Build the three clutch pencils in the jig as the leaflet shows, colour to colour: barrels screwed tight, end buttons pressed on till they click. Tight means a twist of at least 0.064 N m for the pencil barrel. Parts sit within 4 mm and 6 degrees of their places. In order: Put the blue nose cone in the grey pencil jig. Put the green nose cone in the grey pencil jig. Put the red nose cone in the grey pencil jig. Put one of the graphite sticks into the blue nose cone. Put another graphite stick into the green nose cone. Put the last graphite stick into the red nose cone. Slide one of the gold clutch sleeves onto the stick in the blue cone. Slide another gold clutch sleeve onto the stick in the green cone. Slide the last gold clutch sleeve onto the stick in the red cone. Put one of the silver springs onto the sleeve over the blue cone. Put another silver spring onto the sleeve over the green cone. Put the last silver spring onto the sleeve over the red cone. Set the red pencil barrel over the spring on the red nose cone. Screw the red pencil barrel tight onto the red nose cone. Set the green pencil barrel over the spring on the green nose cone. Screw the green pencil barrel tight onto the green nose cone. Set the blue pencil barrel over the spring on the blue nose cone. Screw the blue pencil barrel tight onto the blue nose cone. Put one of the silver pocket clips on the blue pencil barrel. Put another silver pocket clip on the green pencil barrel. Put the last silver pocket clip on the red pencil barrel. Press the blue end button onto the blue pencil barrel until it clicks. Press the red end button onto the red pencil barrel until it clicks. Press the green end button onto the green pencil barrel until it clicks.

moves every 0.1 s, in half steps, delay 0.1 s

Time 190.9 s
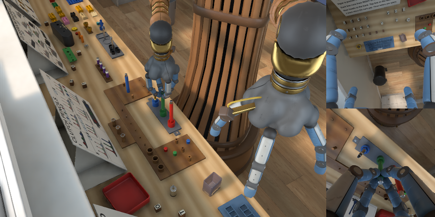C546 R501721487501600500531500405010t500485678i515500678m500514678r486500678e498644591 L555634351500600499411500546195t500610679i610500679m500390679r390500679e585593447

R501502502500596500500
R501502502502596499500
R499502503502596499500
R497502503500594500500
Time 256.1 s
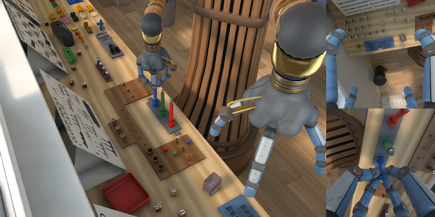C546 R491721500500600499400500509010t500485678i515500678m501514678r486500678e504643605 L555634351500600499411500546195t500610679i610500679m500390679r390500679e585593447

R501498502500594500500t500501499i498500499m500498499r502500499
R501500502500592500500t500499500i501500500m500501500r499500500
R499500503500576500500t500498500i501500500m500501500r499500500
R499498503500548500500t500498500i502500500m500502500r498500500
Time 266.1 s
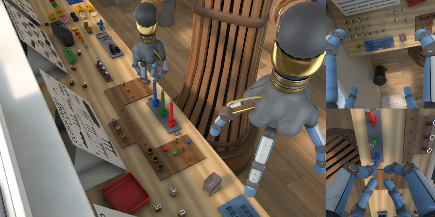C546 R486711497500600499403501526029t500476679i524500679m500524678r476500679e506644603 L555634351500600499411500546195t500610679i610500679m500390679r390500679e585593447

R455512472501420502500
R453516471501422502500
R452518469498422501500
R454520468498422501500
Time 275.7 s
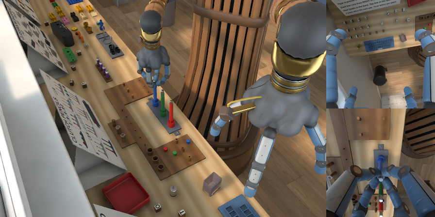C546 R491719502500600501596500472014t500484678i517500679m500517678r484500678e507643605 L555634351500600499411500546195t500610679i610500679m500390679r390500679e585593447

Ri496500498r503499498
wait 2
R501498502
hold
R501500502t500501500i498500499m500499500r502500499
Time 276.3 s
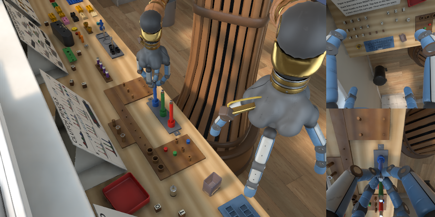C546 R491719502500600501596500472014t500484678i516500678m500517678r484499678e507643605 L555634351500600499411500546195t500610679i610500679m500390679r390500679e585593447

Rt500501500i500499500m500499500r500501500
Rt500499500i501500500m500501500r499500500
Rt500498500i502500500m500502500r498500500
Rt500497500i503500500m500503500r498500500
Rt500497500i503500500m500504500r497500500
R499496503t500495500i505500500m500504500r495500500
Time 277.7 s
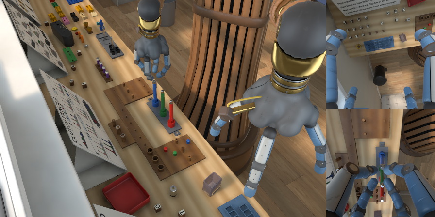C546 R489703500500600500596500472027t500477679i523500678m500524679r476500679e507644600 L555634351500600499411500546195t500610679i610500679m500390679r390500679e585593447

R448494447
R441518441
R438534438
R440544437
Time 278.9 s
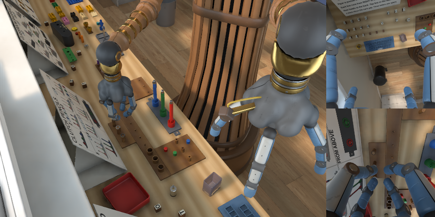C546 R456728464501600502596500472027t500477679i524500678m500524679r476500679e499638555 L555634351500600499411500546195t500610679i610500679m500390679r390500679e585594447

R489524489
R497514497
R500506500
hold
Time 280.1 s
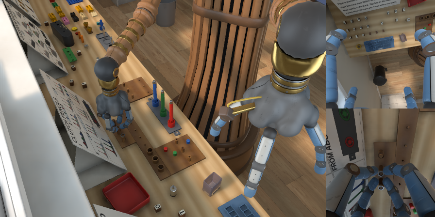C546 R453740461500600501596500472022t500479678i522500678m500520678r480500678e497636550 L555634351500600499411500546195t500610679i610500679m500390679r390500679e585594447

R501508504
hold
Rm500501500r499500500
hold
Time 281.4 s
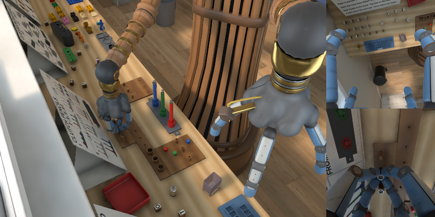C546 R453742462500600501596500472013t500484678i516500678m500517678r484500679e497636550 L555634351500600499411500546195t500610679i610500679m500390679r390500679e585594447

R514460510
R528452517
R544446526
R559440531
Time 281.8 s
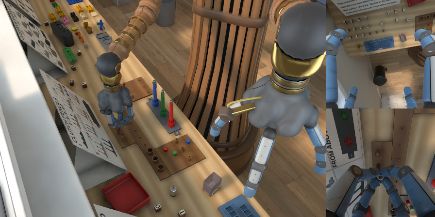C546 R457732464499600500596501472013t500484678i516500678m500517678r484500679e500639559 L555634351500600499411500546195t500610679i610500679m500390679r390500679e585594447

R565440537
R569444540
R571448542
R570448544
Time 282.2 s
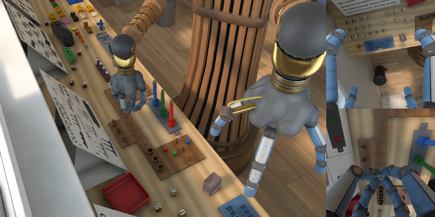C546 R470721470499600500596501472013t500484678i516500678m500517678r484500679e504642569 L555634351500600499411500546195t500610679i610500679m500390679r390500679e585593447

R573450545
R573452545
R569458542
R564466538
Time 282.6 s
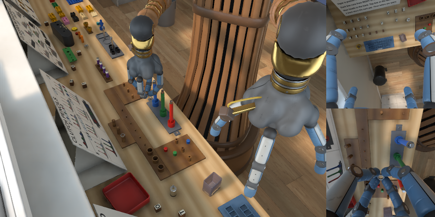C546 R486709479499600500596501472013t500484678i516500678m500517678r484500679e506644582 L555634351500600499411500546195t500610679i610500679m500390679r390500679e585593447

R555476533
R546486525
R530500518
R515508511
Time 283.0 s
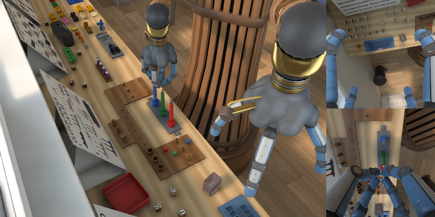C546 R498704486499600500596501472013t500484678i516500678m500517678r484500679e507644589 L555634351500600499411500546195t500610679i610500679m500390679r390500679e585593447

R507506506i497500499r505500497
hold
hold
hold
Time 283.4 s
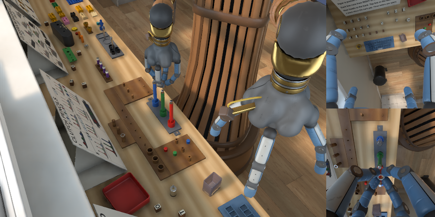C546 R500705487500600501596501472013t500484678i517500679m500517678r484500678e507644590 L555634351500600499411500546195t500610679i610500679m500390679r390500679e585593447

R499502503
R500508504
R500510504
R501510504
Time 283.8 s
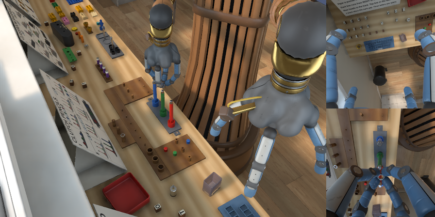C546 R500706488500600501596500472013t500484678i517500679m501517678r485500678e507644590 L555634351500600499411500546195t500610679i610500679m500390679r390500679e585593447

R501510504
R500510504
R499510503
R501510502
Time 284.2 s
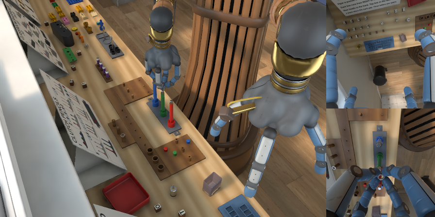C546 R500709488500600501596500472013t500484678i517500679m501517678r485500678e507644591 L555634351500600499411500546195t500610679i610500679m500390679r390500679e585593447

R501510502
R501510502
R499508503i495500497m499497499r503501498
R497508503
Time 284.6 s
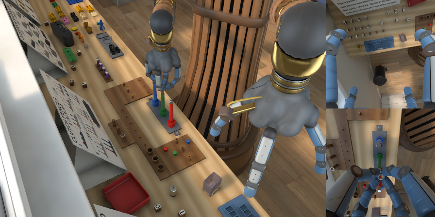C546 R500711488500600501596500472013t500484678i517500679m501517678r485500678e507644591 L555634351500600499411500546195t500610679i610500679m500390679r390500679e585593447

R496510501
R496510501
R496508500
R497508499i497500499r505500498
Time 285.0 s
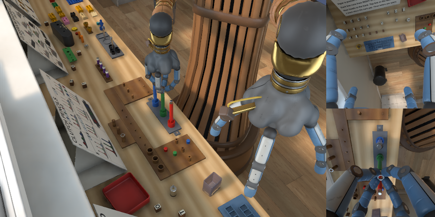C546 R500713488500600501596500472013t500484678i516500678m500517678r484500678e507644591 L555634351500600499411500546195t500610679i610500679m500390679r390500679e585593447

R498508501
R499508503
R500506504
R499506503
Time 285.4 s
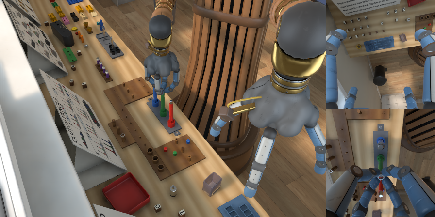C546 R499715487500600501596500472013t500484678i517500679m500517678r484500678e507644591 L555634351500600499411500546195t500610679i610500679m500390679r390500679e585593447

R499508503
R499510503
R499510503
R501508502
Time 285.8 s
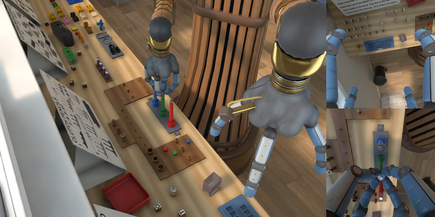C546 R499717487500600501596500472013t500484678i517500679m500517678r484500678e507644591 L555634351500600499411500546195t500610679i610500679m500390679r390500679e585593447

R501506502
hold
hold
hold
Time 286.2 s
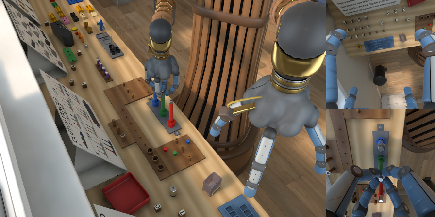C546 R499719487500600501596500472013t500484678i516500679m500517678r484500678e507644590 L555634351500600499411500546195t500610679i610500679m500390679r390500679e585593447

R499502503t500501500r503500499
Rt500501500i499500500m500499500r501500500
R501502502t500499500i501500500m500501500r499500500
R501500502t500498500i502500500m500502500r499500500
Rt500497500i502500500m500502500r498500500
R501496502t500497500i503500500m500503500r497500500
R501494502t500495500i506500500m500505500r495500500
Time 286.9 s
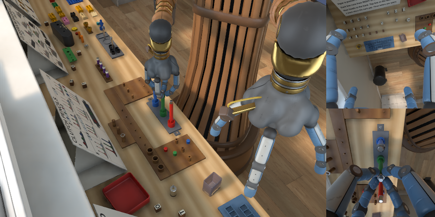C546 R499719487500600501596500472018t500482679i518500679m500519679r482500679e507644591 L555634351500600499411500546195t500610679i610500679m500390679r390500679e585593447

R501490502t500495500i505500500m500504500r495500500
R500478504r496500500
R500462504
R498442501
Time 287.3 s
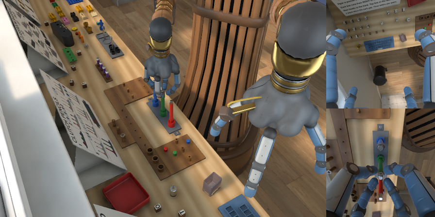C546 R499715487500600501596500472027t500477679i523500679m500523679r477500678e507644591 L555634351500600499411500546195t500610679i610500679m500390679r390500679e585593447

R492430497
R480436486
R469452473
R453480456
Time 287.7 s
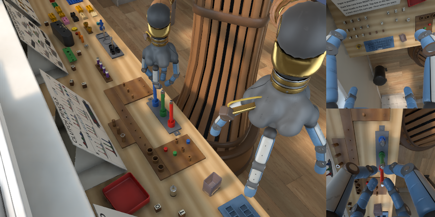C546 R497702485500600500596500472027t500477679i524500679m500523679r477500678e507644586 L555634351500600499411500546195t500610679i610500679m500390679r390500679e585593447

R441506445
R435526441
R436540443
R436550445
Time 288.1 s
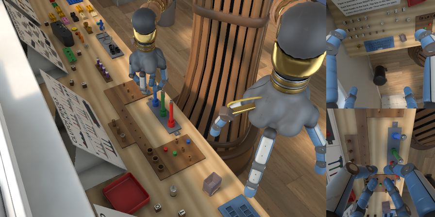C546 R485703474500600501596500472027t500477679i524500679m500523679r477500678e506643575 L555634351500600499411500546195t500610679i610500679m500390679r390500679e585593447

R440554448
R439560452e491482431
R442562454
R454560458
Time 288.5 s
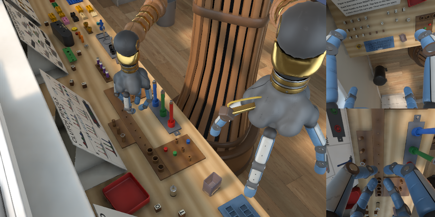C546 R471716462501600502596500472027t500477679i524500679m500523679r477500679e503640560 L555634351500600499411500546195t500610679i610500679m500390679r390500679e585594447

R457556465
R466548472
R473538480
R483528489
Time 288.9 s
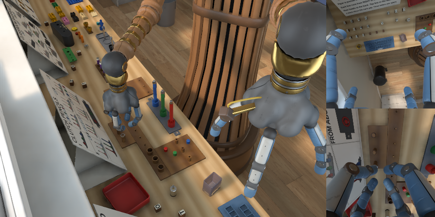C546 R462729453501600502596500472027t500476679i524500679m500523679r477500679e499635547 L555634351500600499411500546195t500610679i610500679m500390679r390500679e585594447

R490520495
hold
hold
R501498502
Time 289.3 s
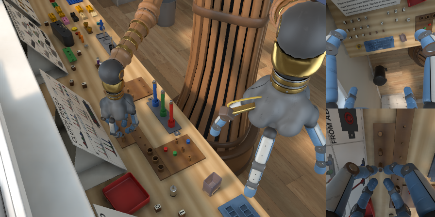C546 R459734451500600501596500472027t500476679i524500679m500523679r477500679e498633543 L555634351500600499411500546195t500610679i610500679m500390679r390500679e585594448

hold
R499502503t500502500i498500500m500499500r501500500
R501510502t500503499i495500498m500496498r504500498
R501520502t500501500i499500500m500499500r501500500
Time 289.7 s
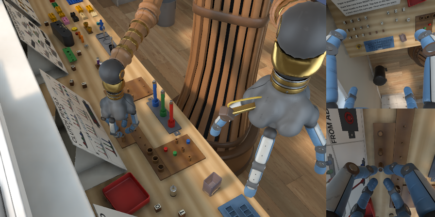C546 R459734451500600501596500472026t500477679i523500679m500523679r477500678e498633543 L555634351500600499411500546195t500610679i610500679m500390679r390500679e585594447

R498528501t500502499i496500498m500497499r503500499
R499532503t500499501i501500501m500501501r499500501
R499524503
R500514504
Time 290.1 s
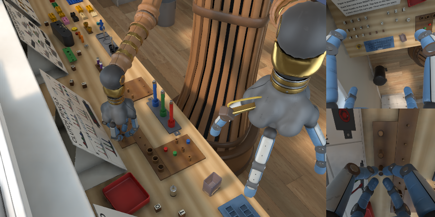C546 R459740451500600501596500472022t500479678i520500678m500521678r479500678e497632541 L555634351500600499411500546195t500610679i610500679m500390679r390500679e585594447

R501506502
R501502502
hold
Rt500503500i497500500m500498501r502500501
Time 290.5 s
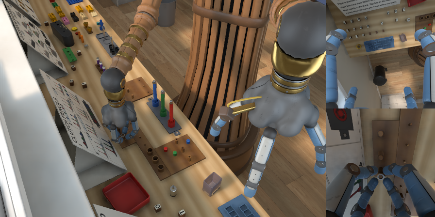C546 R459743451500600501596500472025t500478679i521500679m500522679r478500678e496631540 L555634351500600499411500546195t500610679i610500679m500390679r390500679e585594447

Rt500506500i495500500m500496501r504500501
Ri495500500m500495500r505500500
Rt500501499i498500499m500498499r502500499
Rt500504498i494500497m500494497r506500497
Rm500494497
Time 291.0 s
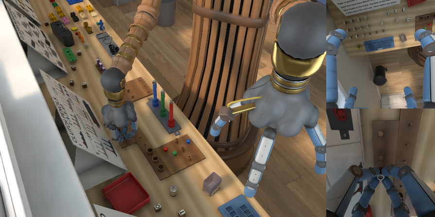C546 R459743451500600501596500472016t500483679i517500679m500518679r482500679e496631540 L555634351500600499411500546195t500610679i610500679m500390679r390500679e585594447

R499496503r505500498
R499484503
R501470504
R512458508
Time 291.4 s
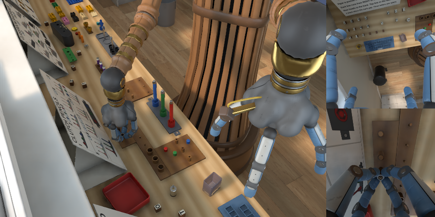C546 R459741451500600501596500472013t500484678i516500678m500516678r483500678e496632541 L555634351500600499411500546195t500610679i610500679m500390679r390500679e585594447

R525452516
R545444524
R563440530
R571440531
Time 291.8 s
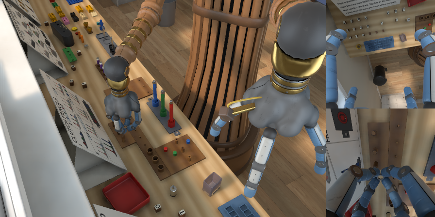C546 R467729455499600500596501472013t500484678i516500678m500516678r483500678e502637553 L555634351500600499411500546195t500610679i610500679m500390679r390500679e585594447

R573442530
R574444532
R577446535
R578450537
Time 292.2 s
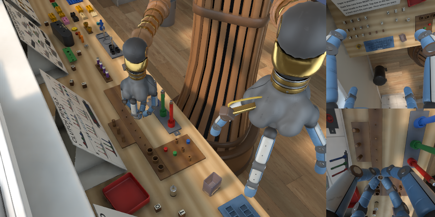C546 R483716461499600500596501472013t500484678i516500678m500516678r483500678e506641564 L555634351500600499411500546195t500610679i610500679m500390679r390500679e585593447

R577452539
R573458534
R566466528
R557478526
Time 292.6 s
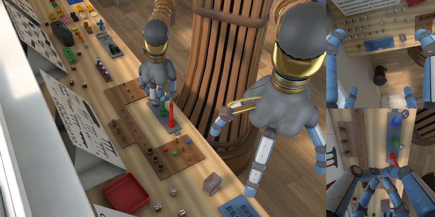C546 R499706468499600500596501472013t500484678i516500678m500516678r483500678e508643573 L555634351500600499411500546195t500610679i610500679m500390679r390500679e585593447

R547488523
R530500517
R516508509
R507508506
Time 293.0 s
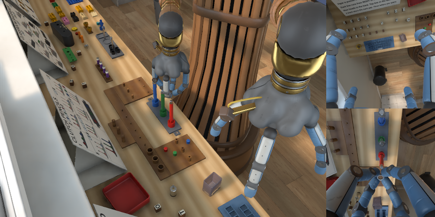C546 R508704472499600501596501472013t500484678i516500678m500516678r483500678e509643575 L555634351500600499411500546195t500610679i610500679m500390679r390500679e585593447

R501502504
hold
hold
R499500503m499497499
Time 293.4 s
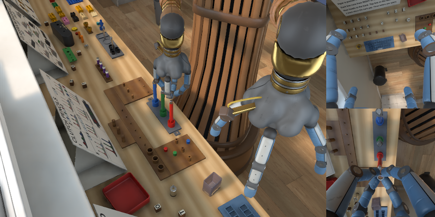C546 R509705472500600501596500472013t500484678i516500678m500516678r483500678e509643576 L555634351500600499411500546195t500610679i610500679m500390679r390500679e585593447

R500506504
R501510504
R501510504
R501508502
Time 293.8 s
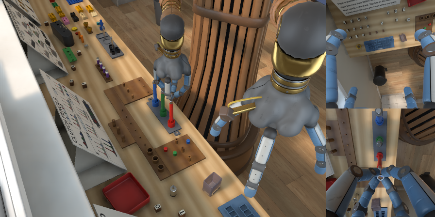C546 R509707472500600501596500472013t500484678i516500678m500517679r483500678e509643576 L555634351500600499411500546195t500610679i610500679m500390679r390500679e585593447

R499508503
R499510503
R499510503
R501510502
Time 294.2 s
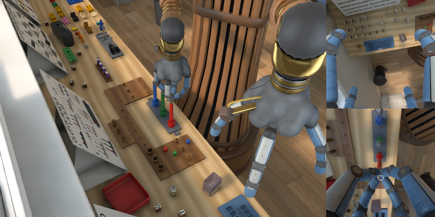C546 R509709472500600501596500472013t500484678i516500678m500517679r483500678e509643576 L555634351500600499411500546195t500610679i610500679m500390679r390500679e585593447

R501510502
R499510503i497500499m500496498r505501498
R496510501
R496508500
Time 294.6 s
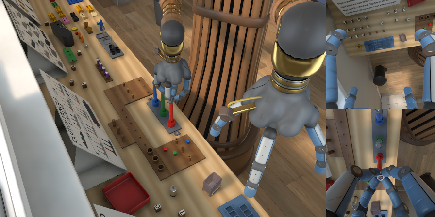C546 R509712472500600501596500472013t500484678i516500678m500517679r484500678e509643576 L555634351500600499411500546195t500610679i610500679m500390679r390500679e585593447

R496508500
R496510501
R497510503
R499508503
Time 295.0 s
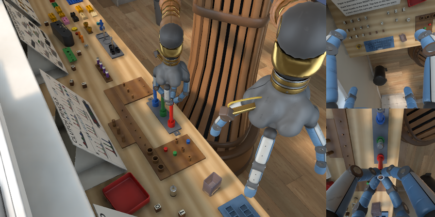C546 R508714472500600501596500472013t500484678i516500679m500517679r484500678e509643575 L555634351500600499411500546195t500610679i610500679m500390679r390500679e585593447

R499506503
R499506503
R499506503
R501508502
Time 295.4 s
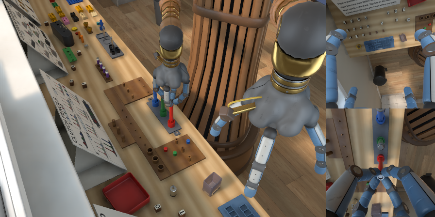C546 R508716472500600501596500472013t500484678i516500679m500517679r484500678e509643576 L555634351500600499411500546195t500610679i610500679m500390679r390500679e585593447

R501508502
R501508504
R499508503
R499506503
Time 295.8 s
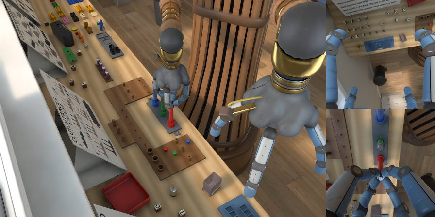C546 R508719472500600501596500472013t500484678i516500679m500517679r484500678e509643575 L555634351500600499411500546195t500610679i610500679m500390679r390500679e585593447

R499502503
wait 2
R499502503t500502499m499497499r503500499
Rt500501500i499500500m500499500r501500500
R499502503t500499500i501500500m500501500r499500500
Rt500498500i502500500m500502500r499500500
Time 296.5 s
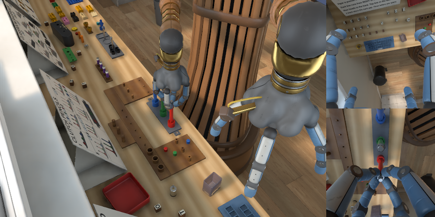C546 R508719472500600501596500472014t500484679i516500679m500517679r483500679e509643575 L555634351500600499411500546195t500610679i610500679m500390679r390500679e585593447

R499500503t500497500i503500500r498500500
R499496503t500497500i503500500m500503500r497500500
R499492503t500495500i506500500m500505500r495500500
R499490503r495500500
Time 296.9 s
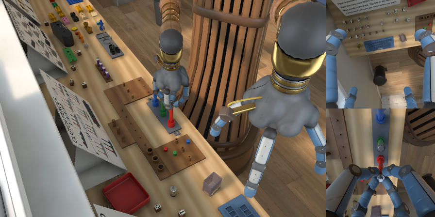C546 R508719472500600501596500472018t500481679i519500679m500519679r482500679e509643575 L555634351500600499411500546195t500610679i610500679m500390679r390500679e585593447

R498476501t500497500
R500460500500504500500i501500500m500501500r499500500
R503448497500516500500
R509446490500526500500
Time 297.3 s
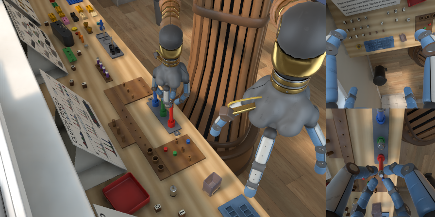C546 R508713472500600501595500469026t500477679i523500679m500523679r477500679e509643575 L555634351500600499411500546195t500610679i610500679m500390679r390500679e585593447

R521464475500532500500
R531492458500534500500
R541526444502534499500
R545550434500534500500
